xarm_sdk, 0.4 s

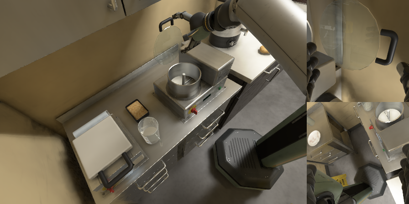R 235 -238 616, 44 52 -73, 44 -84 -32, 126, tips 0 -75 145, 23 74 147, 0 74 147, -23 74 147. L 637 -155 440, 59 -59 -55, 38 -39 84, 122, tips 0 71 145, 23 -69 147, 0 -69 147, -23 -69 147. Camera 645 444 781, 17 -56 -81, -98 -12 -13
right.set_servo_cartesian([234.7, -238.4, 616.1, -156.3, -36.8, 13.0])
right.set_gripper_position(850)
right.move_thumb(0.0, -75.3, 145.1)
right.move_index(23.0, 73.6, 146.7)
right.move_middle(0.0, 73.6, 146.7)
right.move_ring(-23.0, 73.6, 146.7)
left.set_servo_cartesian([636.7, -154.9, 440.1, 123.1, -0.2, 44.9])
left.set_gripper_position(821)
left.move_thumb(0.0, 70.7, 144.7)
left.move_index(23.0, -69.0, 146.6)
left.move_middle(0.0, -68.9, 146.5)
left.move_ring(-23.0, -68.8, 146.5)

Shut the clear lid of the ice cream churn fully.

right.set_servo_cartesian([234.7, -238.8, 616.2, -156.3, -36.9, 13.1])
left.set_servo_cartesian([672.3, -187.2, 443.9, 123.5, 0.2, 44.9])
left.set_gripper_position(635)
left.move_thumb(0.0, 57.6, 144.8)
left.move_index(23.0, -53.5, 146.8)
left.move_middle(0.0, -52.7, 146.7)
left.move_ring(-23.0, -53.5, 146.7)
